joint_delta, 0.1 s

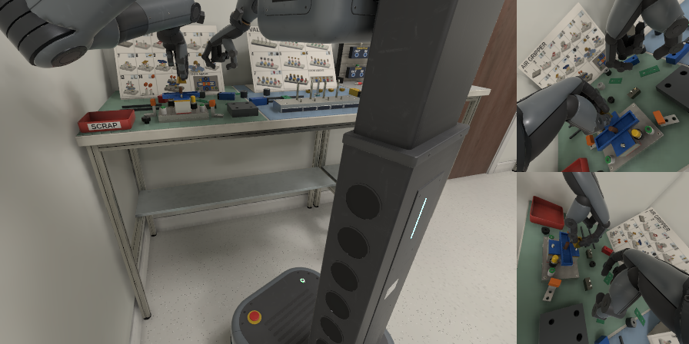R joints 99 59 -104 111 -116 39 -118, 510 -28 987, 1 1 -100, 89 46 1, 21, tips 17 21 108, 26 72 109, 6 44 75, -13 40 67. L joints 31 52 -44 124 39 -69 37, 535 97 976, -1 0 -100, -88 48 1, 6, tips 18 -38 122, 24 -56 123, 6 -65 125, -14 -43 56. Torso joints 711. Base. Camera -277 454 1104, 68 -56 -48, -63 -78 1

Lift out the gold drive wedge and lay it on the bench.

R500502499500501499498499t500501500i500500500m500500500r500500500 L560455461402578564355494t501481492i500505499m500515493r500500500 B500500500
